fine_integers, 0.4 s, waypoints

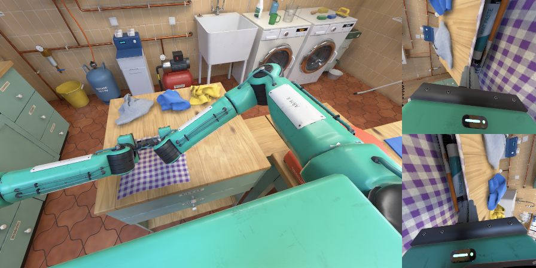R 588 7 871, 80 0 -60, 60 0 80, 2. L 592 155 869, 80 0 -60, -60 0 -80, 2. Base. Camera 128 -20 1429, 60 -18 -78, -28 -96 0
58775,739,87075,16652,16716,8263,223,59163,15512,86949,-16675,16684,-8311,192,0,0,0

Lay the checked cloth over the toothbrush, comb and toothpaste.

58494,665,86921,16395,16445,8541,548,58790,15511,86810,-16454,16443,-8577,0,15,-10,0
